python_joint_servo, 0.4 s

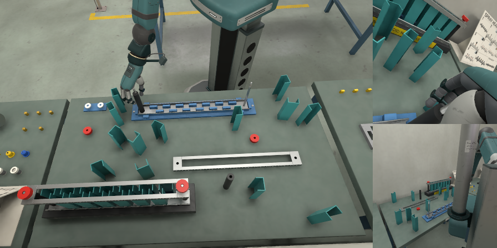R joints -17 41 118 -17 2, 568 170 113, 2 3 -100, 97 26 3, 31, tips 16 24 125, 24 70 126, 6 70 125. Torso joints 736. Base. Camera 676 716 773, -26 -43 -86, -82 57 -4
arm.servo_j([-0.292, 0.709, 2.051, -0.292, 0.035])
arm.gripper.move(0.031)
arm.move_thumb(0.016, 0.024, 0.125)
arm.move_index(0.024, 0.070, 0.126)
arm.move_middle(0.006, 0.070, 0.125)
torso.move(0.736)
base.move(0.000, 0.000, 0.000)

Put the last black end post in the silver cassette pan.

arm.servo_j([-0.293, 0.615, 2.071, -0.217, 0.036])
arm.move_thumb(0.015, 0.024, 0.125)
